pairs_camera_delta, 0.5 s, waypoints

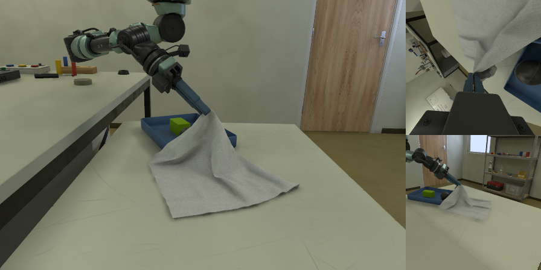R 3 -56 701, 69 71 -14, -19 36 91, 3. Camera 1019, 2 -95 -32

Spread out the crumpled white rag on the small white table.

position x=+10 y=+19 z=+30 rotation rx=+6.5 ry=-4.7 rz=+11.4 grip=+3
